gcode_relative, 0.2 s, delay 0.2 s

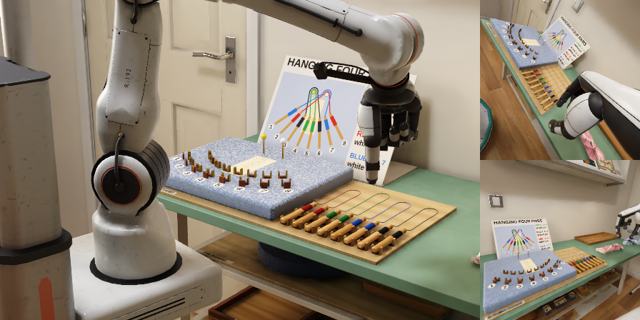R 440 -233 230, 0 0 -100, 78 63 0, 23, tips 22 33 177, 22 93 179, 9 62 105, -14 57 94, -30 55 85. Camera -602 -1124 713, 60 73 -33, 78 -63 0

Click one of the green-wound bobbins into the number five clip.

G91 G1 X7.6 Y19.4 Z-5.5 A-0.2 B0.0 C6.8 S5.5
M100 (thumb) 0.6 3.9 -2.4
M100 (index) 1.2 -11.9 -3.3
M100 (middle) 0.0 -0.1 -1.5
M100 (ring) -0.5 0.5 -1.5
M100 (little) -0.2 0.0 -1.4
